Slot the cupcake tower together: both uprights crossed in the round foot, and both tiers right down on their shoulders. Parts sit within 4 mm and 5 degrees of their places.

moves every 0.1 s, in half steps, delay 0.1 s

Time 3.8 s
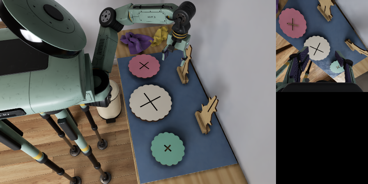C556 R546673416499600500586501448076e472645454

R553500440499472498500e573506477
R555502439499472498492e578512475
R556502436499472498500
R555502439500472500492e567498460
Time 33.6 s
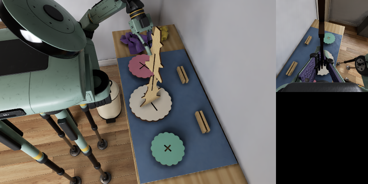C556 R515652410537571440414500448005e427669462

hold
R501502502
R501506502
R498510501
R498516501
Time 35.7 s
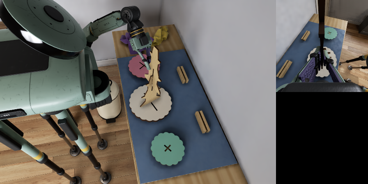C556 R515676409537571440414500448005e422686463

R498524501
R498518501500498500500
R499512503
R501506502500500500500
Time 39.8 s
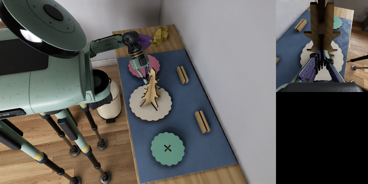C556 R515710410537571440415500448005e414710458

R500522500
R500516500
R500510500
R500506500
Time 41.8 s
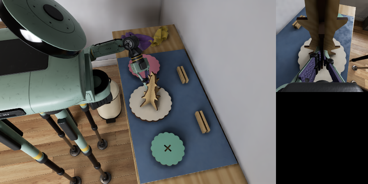C556 R515717410537571440415500448005e412715456

hold
hold
hold
R498504501
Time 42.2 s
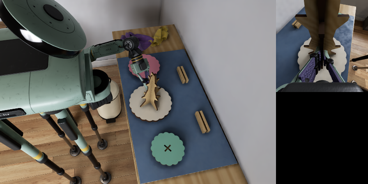C556 R515718410537570440415500448005e412715455

R498506501
R498508501
R500508500
R500506500
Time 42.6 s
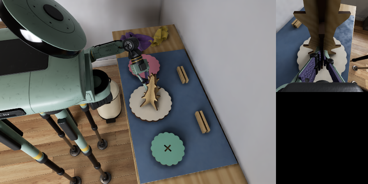C556 R515719410537570439415500448005e412716455

R502506499
R502508499
hold
R502510499
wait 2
R500504500
R500500500500500500514
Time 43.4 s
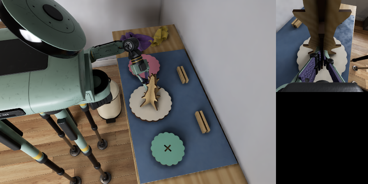C556 R515719410537570439415500448005e412717455

hold
R500500500500500500512
hold
hold
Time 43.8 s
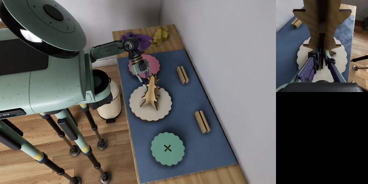C556 R515719410537570439415500448017e412717455

hold
R500500500500500500508
hold
hold
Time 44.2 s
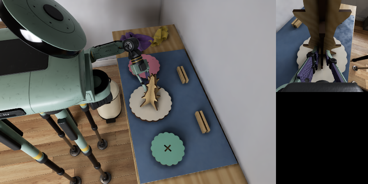C556 R515719410537570439415500448021e412717455

hold
hold
R499498503
R498494505
R493486511
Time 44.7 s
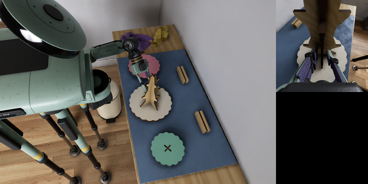C556 R515719410537570439415500448026e412717455

R489480517e492482501
R486476522
R485472524
R485470524
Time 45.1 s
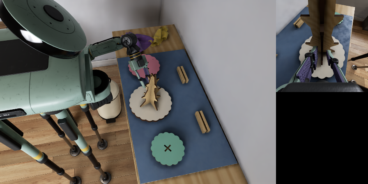C556 R513715414537570439415500448026e410715455

R488470525
R489476523
R489480518
R493486511
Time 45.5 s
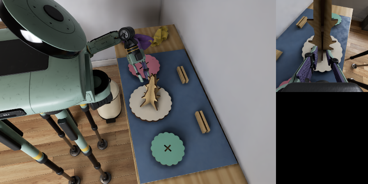C556 R510709419538570439415500448026e409712455

R496492508
Re496490499
hold
R500500500
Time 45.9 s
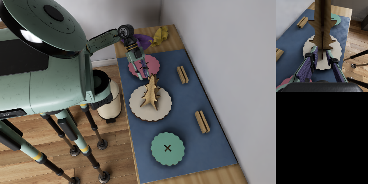C556 R509707421537570439415500448026e408710455

hold
B499500500
B494499500
B486498500
R497498499 B477497500
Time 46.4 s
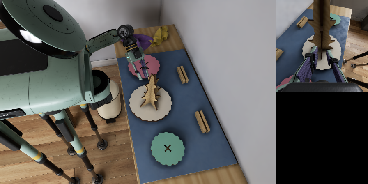C556 R508707420537570439415500448026e408710454

B467495500
B458494500
B450492500
B444492500
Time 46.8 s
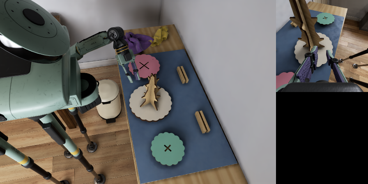C556 R493707415537570439415500448026e395710450

B440491500
B434490500
B432490500
B431490500
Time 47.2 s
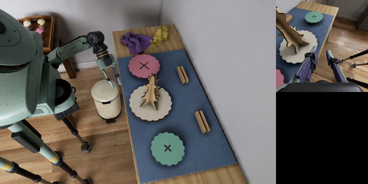C556 R464707404537570439415500448026e364710439

B431490500
B433490500
B438491500
B443491500
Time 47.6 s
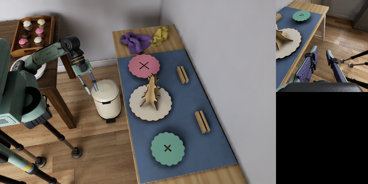C556 R437707395538570439415501448026e336710429

B449492500
B454493500
B462495500
B472496500
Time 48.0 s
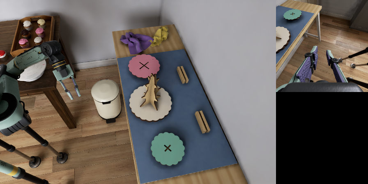C556 R417707388538570439415501448026e317710422

B482497500
B491499500
hold
hold
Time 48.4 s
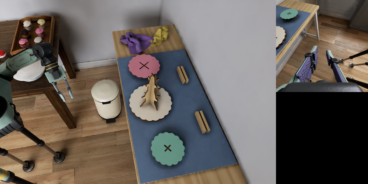C556 R413707386538570439415501448026e312710420

hold
hold
hold
hold
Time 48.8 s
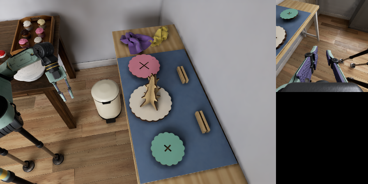C556 R413707386537570439415500448026e312710421

R501500502498498501500
R499500504496496499500
R499500509492492501500
R499500511487488500500
R501502516484482501500
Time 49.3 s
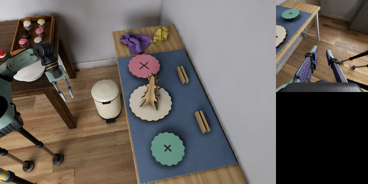C556 R413707387539568438416498445026e311711420

R503502520479478501500
R504504524477478501500e489542480
R506506523477478501500e502556480
R510506524477478501500e513564481
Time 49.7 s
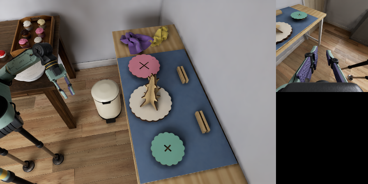C556 R413708391548559435425489434026e308718415

R511506526479478501500e516564480
R511508526480478503500e518564479
R512508528478478503503e521562476
R515508526477478501500e524558477
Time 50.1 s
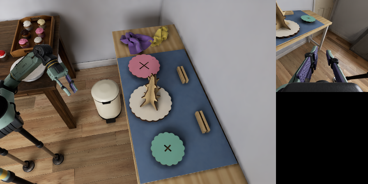C556 R415709397558549435437477426026e311732411

R518510528477478501497e523556475
R520512529479478501500
R521510531477478501500e519542476
R523512530477476501500e526548478
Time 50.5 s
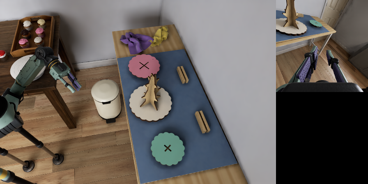C556 R419711403568539438450463422024e316743406

R525512530478476503500
R526512531480478503500
R524512534479478501500
R526514533477476501503
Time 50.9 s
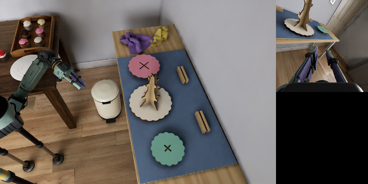C556 R425714411579529446466447422024e320752401

R527514531477476501503
R528516533477478501497
R529516535479478501500
R531516536479476501500
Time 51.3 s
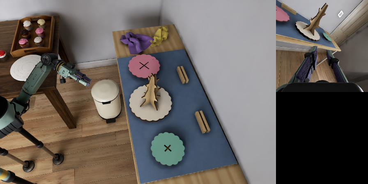C556 R431717418587521455479434428026e322757397

R529516535480478503500
R519510523488486502500e519516487
R508504510496494499500e527520487
Re533524486
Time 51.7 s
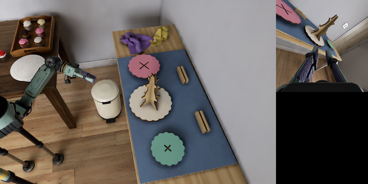C556 R436720424591518464488426434022e325760395

R510506509494494500500e537526485
R525512525484484501500
R534516533478478503500
R536518536477476501503
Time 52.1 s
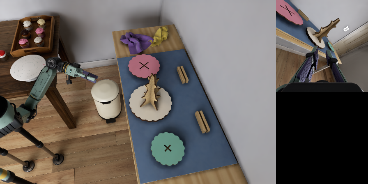C556 R438721426593516468491422438022e332765392

R536518538479476501500
R538518538477478501500
R538518538477478501500
R540520537477476501503
